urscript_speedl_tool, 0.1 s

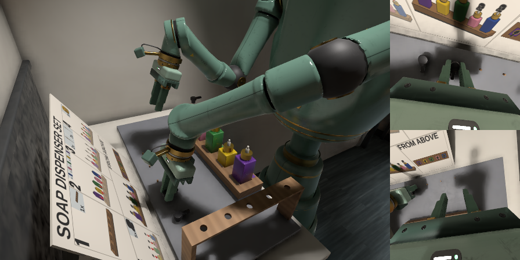R -106 303 611, -30 94 -16, -48 0 88, 38. L -54 457 399, -23 97 -13, -48 0 88, 20. Base. Camera 493, 2 54 84, 100 -4 0

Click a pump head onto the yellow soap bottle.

speedl(in_tool([0.000, 0.000, 0.000, 0.00, 0.00, 0.00]), a=5) # right
rq_move(167) # right
speedl(in_tool([0.013, 0.005, -0.111, 0.00, 0.00, 0.00]), a=5) # left
rq_move(255) # left
set_base([0.000, 0.000, 0.00])
